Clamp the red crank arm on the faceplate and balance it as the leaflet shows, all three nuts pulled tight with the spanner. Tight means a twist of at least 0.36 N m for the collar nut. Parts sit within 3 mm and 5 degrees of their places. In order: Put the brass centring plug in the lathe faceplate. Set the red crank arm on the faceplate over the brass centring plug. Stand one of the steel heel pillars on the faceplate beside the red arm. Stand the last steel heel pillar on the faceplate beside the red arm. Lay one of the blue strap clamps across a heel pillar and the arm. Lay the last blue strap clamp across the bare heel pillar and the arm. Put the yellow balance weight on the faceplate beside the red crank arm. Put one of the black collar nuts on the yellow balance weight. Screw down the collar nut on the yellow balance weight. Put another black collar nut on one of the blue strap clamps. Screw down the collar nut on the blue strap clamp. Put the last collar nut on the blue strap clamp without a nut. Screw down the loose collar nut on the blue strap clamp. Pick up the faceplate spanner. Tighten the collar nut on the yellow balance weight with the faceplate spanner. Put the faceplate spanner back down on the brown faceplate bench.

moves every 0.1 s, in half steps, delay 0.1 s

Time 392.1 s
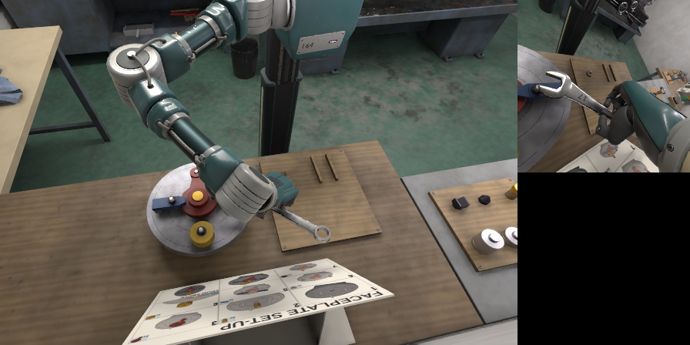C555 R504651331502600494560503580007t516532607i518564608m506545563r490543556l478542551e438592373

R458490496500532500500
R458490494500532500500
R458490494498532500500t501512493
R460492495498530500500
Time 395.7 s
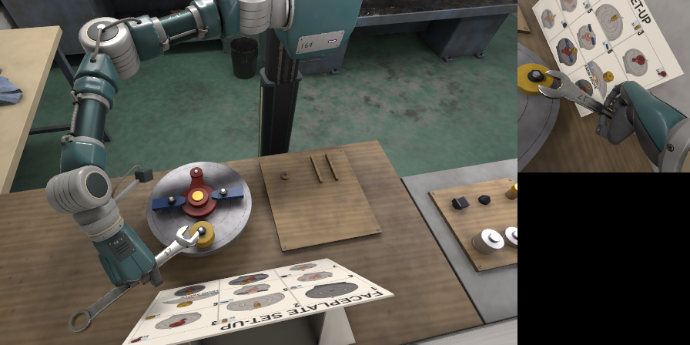C555 R443657294491599496570504429007t516532606i518564608m506545563r490543556l478542551e422593392

R503496505
hold
R503496503500500498500
R503502503501502494500
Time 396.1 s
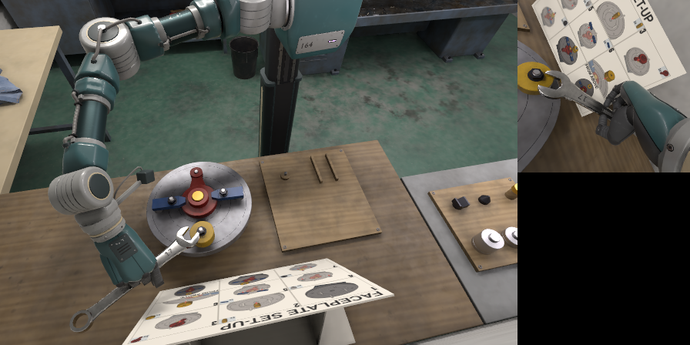C555 R443657295490599496570504429007t516532606i518564608m506545563r490543556l478542551e422593392

R505510503502506492500
R507514504504506493500
R507514506503504495500
R505508505
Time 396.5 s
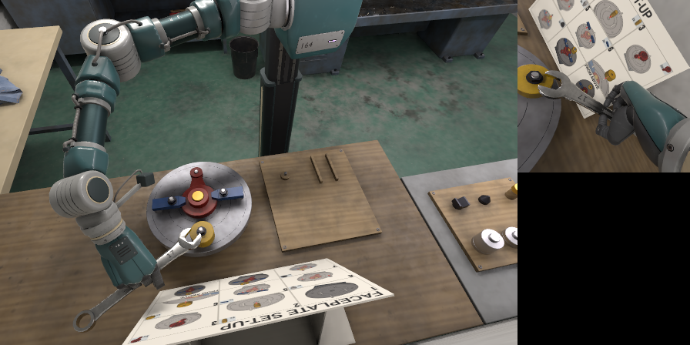C555 R444660295495600498568502427007t516532606i518564608m506545563r490543556l478542551e423593391

hold
hold
hold
hold
R504498501
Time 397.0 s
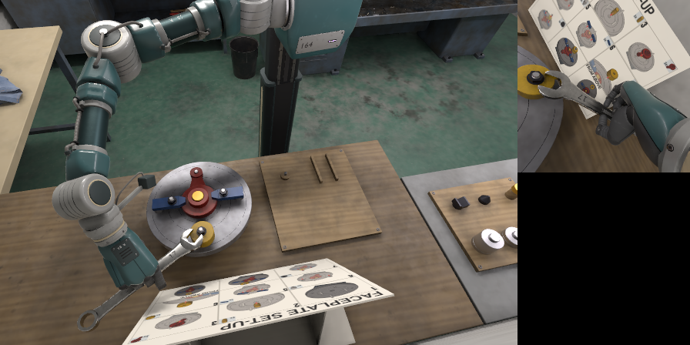C555 R444661295496600499568502427007t516532606i518564608m506545563r490543556l478542551e423594391

R506502499
R506504501
R505502505
R504498509
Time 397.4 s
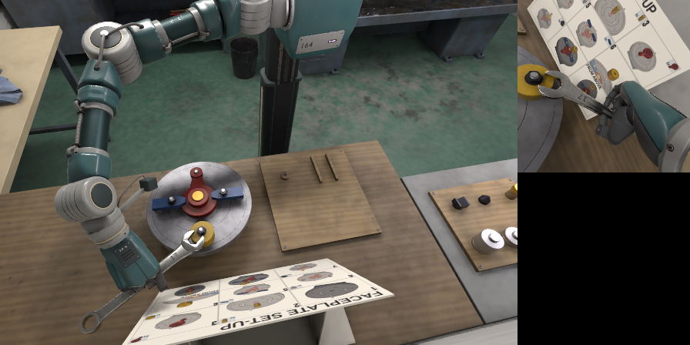C555 R445662294496600499568502427007t516532606i518564608m506545563r490543556l478542551e423594391

R505496512
R507494512
R507496512
R507496512
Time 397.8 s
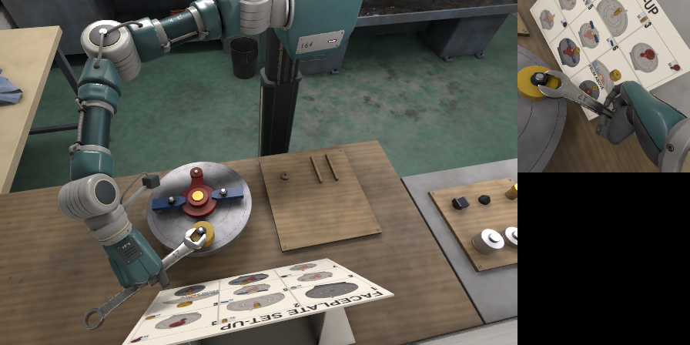C555 R446662296496600499568501427007t516532606i518564608m506545563r490543556l478542551e422594392

R507496512
R506496510
hold
hold
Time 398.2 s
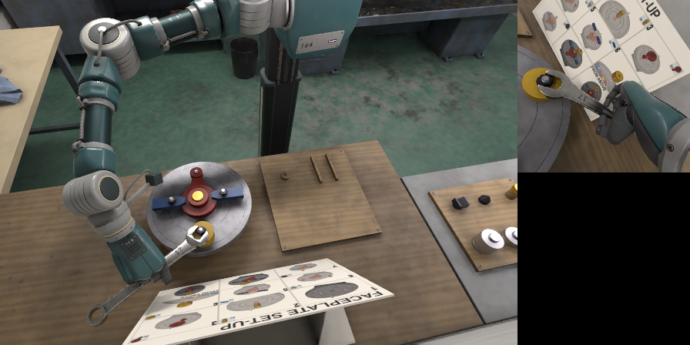C555 R447662298496600499568502427007t516532606i518564608m506545563r490543556l478542551e421594393

hold
R503496505496500501500
R501496504491502504500t502512493
R496494509493506504500
R492494515496512501500
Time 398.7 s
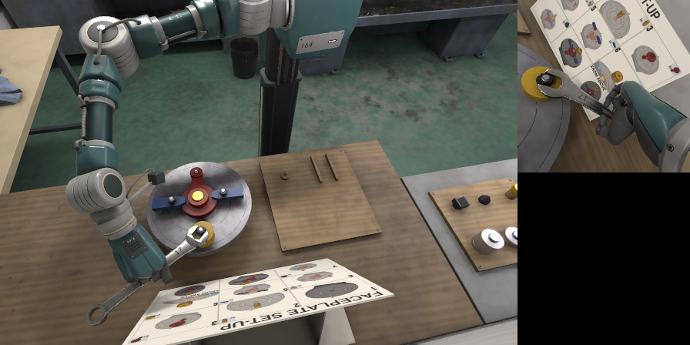C555 R446662298494600495566500425007t517532606i518564608m506545563r490543556l478542551e420593396

R490496516498518500500
R490498518500520500500
R487496520500522500500
R486496523500524502500
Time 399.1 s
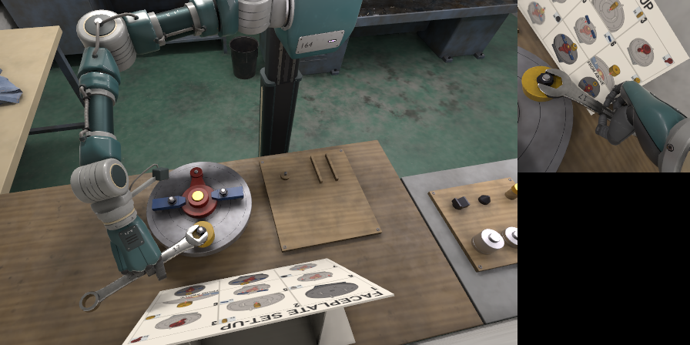C555 R444662301494600495557499418007t517532606i518564608m506545563r490543556l478542551e418593399

R486496525500526502500
R488496526500526500500
R490496526500526500500
R489496528500528500500
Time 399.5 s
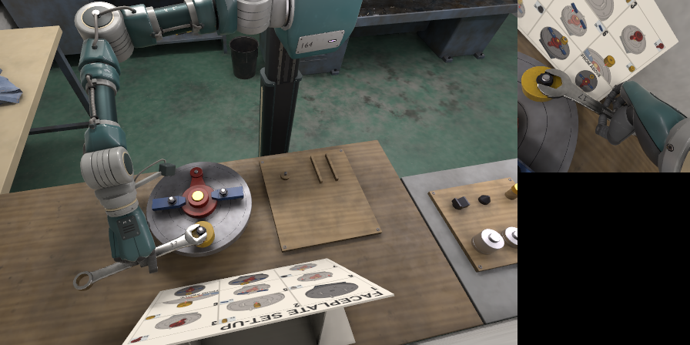C555 R441662306493600496540499408007t517532606i518564608m506545563r490543556l478542551e415592405

R491496529500528500500e490502524
R491496529500528500500e493504523
R493496529500526500500e493502521
R496496528500524500500e494498517
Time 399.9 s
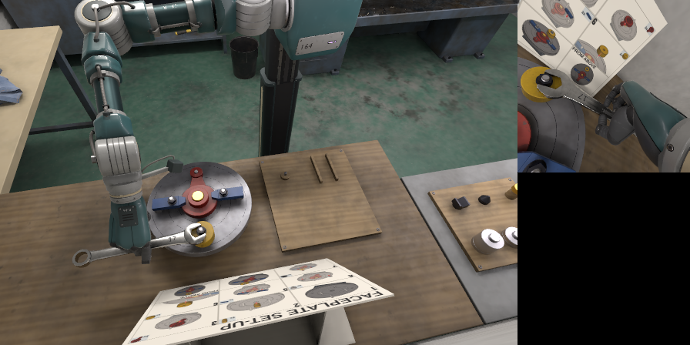C555 R438662311493600498520499402007t517532606i518564608m506545563r490543556l478542551e413592412

R497498528502522500500e496500516
R498498526502522500500
R500498525500520500500
R501498521500516502500
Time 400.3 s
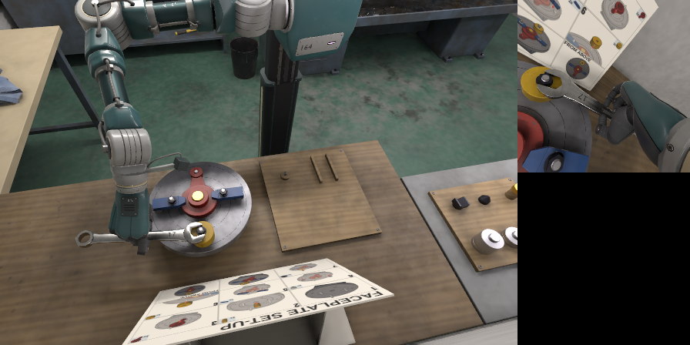C555 R437662316492600500503500400007t517532606i518564608m506545563r490543556l478542551e412591416

hold
R503496507500502500500
hold
hold
R502496511500508500500
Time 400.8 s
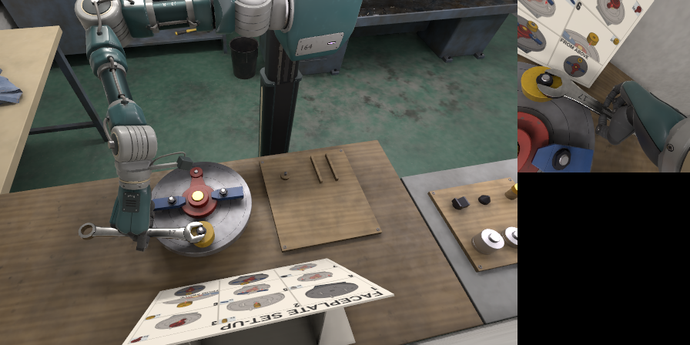C555 R437662318492600500498500400007t517532606i518564608m506545563r490543556l478542551e412591417

R502498519500516500500
R502496525500520500500
R503496530500522500500
R505496530500524502500
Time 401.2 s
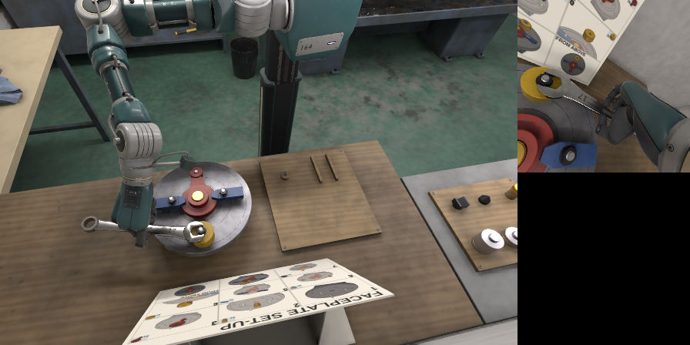C555 R437662321492600501488500401007t517532606i518564608m506545563r490543556l478542551e411591419

R506498528501524502500
R506498526502522500500
R507496522500518500500
R505496515500510500500
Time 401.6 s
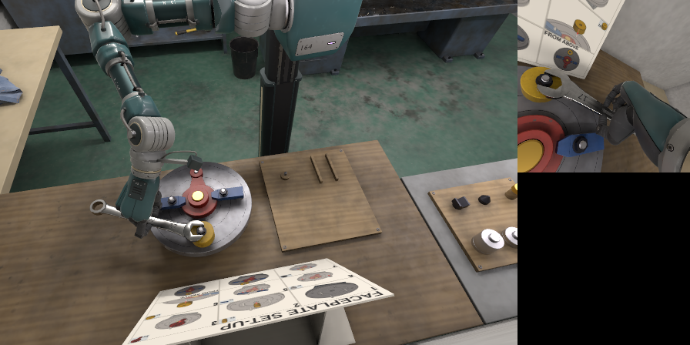C555 R438662326492600502471500404007t517533606i518564608m506545563r490543556l478542551e411590420

R504498509
R503498507
hold
R503496507500502500500
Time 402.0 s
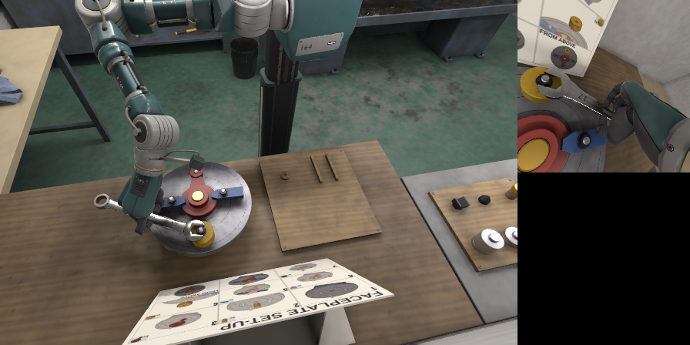C555 R438662327492600502467500406007t517533606i518565608m506545563r490543556l478542551e411590420

R505498514500510500500
R509498523500518500500t503511493
R512498527502522500500
R512496527502520500500
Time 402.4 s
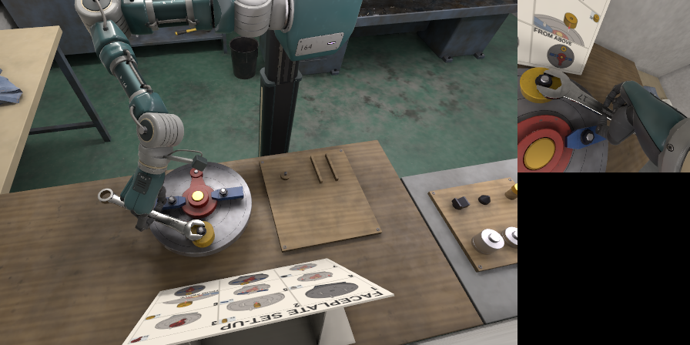C555 R439662331493600503456500410007t517533606i518565608m506545563r490543556l478542551e411590420

R508496518500512500500
hold
R504498507
hold
R503498505
